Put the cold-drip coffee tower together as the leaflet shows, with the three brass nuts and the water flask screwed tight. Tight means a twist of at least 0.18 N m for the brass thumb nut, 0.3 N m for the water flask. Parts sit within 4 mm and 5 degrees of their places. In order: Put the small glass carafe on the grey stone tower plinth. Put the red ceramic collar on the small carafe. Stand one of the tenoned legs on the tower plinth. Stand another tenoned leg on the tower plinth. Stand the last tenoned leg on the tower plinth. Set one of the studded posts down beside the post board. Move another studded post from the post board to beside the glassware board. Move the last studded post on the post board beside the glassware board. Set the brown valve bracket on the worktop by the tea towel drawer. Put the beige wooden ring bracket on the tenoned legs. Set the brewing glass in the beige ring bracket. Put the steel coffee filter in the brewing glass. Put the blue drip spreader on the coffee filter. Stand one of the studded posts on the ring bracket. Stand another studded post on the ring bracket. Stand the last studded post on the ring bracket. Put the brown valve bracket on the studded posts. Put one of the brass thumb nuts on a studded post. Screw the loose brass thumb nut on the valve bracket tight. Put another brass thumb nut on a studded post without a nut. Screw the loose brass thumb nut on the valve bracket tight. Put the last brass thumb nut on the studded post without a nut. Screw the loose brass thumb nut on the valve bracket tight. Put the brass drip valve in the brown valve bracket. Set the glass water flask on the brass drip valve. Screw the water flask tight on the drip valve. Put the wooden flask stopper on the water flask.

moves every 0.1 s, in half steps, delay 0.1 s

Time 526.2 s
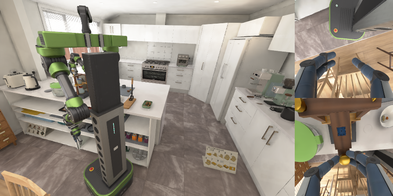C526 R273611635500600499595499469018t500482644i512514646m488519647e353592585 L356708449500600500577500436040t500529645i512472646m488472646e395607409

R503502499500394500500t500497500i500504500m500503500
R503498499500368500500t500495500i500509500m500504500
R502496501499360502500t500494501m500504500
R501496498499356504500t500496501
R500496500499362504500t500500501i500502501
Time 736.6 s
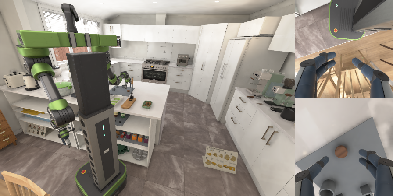C526 R436671691500600500441500419074t500454646i512545647m488545647e410614592 L337708442500600500577500436040t500529645i512472646m488472646e377607403

hold
hold
hold
hold
hold
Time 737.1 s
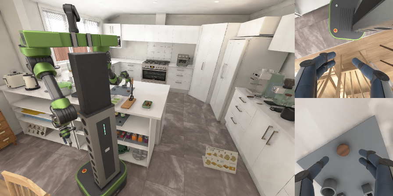C526 R436670691500600501441501419074t500454646i512545647m488545647e410615593 L338708443500600500577500436040t500529645i512472646m488472646e377607405

hold
hold
hold
hold
hold
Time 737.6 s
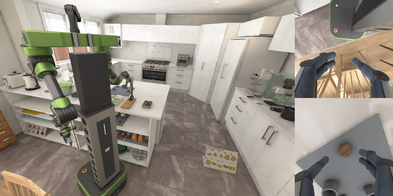C526 R436672693500600500441500419074t500454646i512545647m488545647e410614593 L338708444500600499577500436040t500529645i512472646m488472646e377607405

hold
hold
hold
hold
hold
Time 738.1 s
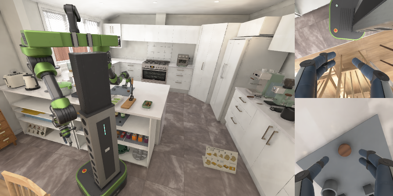C526 R436672692500600500441500419074t500454646i512545647m488545647e410614593 L338708444500600499577500436040t500529645i512472646m488472646e377607404

hold
hold
hold
hold
hold
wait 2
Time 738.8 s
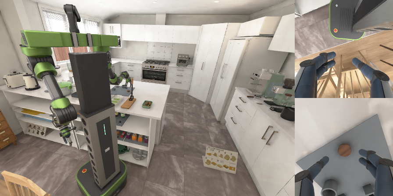C526 R436672692500600500441500419074t500454646i512545647m488545647e410614593 L338708444500600499577500436040t500529645i512472646m488472646e377607404

R497518497
R496540494
R496558494
R498560495
R499552497
R499542497
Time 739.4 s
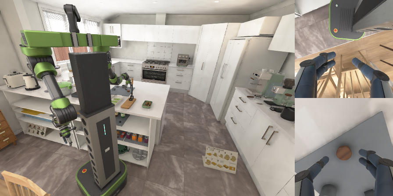C526 R436679692500600500441500419074t500454646i512545647m488545647e410614593 L338708444500600499577500436040t500529645i512472646m488472646e377607404

R499526497
hold
hold
Rt500504500i500496500m500496500
Ri500495500m500495500
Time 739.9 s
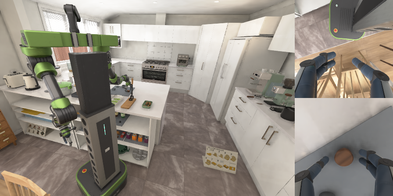C526 R436684692500600500441500419074t500454646i512545647m488545647e410614594 L338708444500600499577500436040t500529645i512472646m488472646e377607404

Rt500504500
R501498498t500505500i500495500m500495500
Rt500505500i500495500m500495500
Rt500505500i500495500m500495500
Rt500505500i500495500m500495500
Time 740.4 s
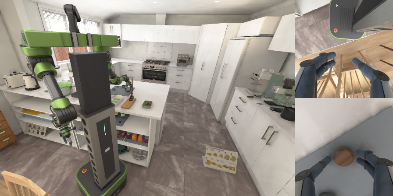C526 R436685692500600500441500419060t500461646i512538647m488538647e410614594 L338708444500600499577500436040t500529645i512472646m488472646e377607404

Rt500505500i500495500m500495500
Rt500505500i500495500m500495500
Rt500506500i500495500m500495500
Rt500506500i500494500m500495500
Rt500506500i500494500m500495500
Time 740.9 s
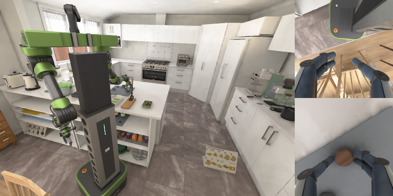C526 R436685692500600500441500419046t500468646i512531647m488531647e410614594 L338708444500600499577500436040t500529645i512472646m488472646e377607404

Rt500506500i500494500m500494500
Rt500502499i500498499m500499499
Rt500513495i500490497m500490497
Rt500525490i500480494m500481494
Rt500532486i500474491m500475492
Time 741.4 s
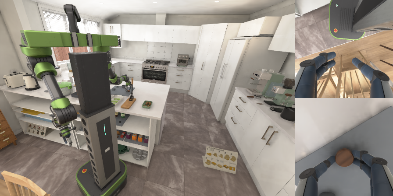C526 R436685692500600500441500419038t500473645i512528647m488528646e410614594 L338708444500600499577500436040t500529645i512472646m488472646e377607404

hold
Ri500473490m500474491
hold
R499496497
R501482498
R500464500
R500452500
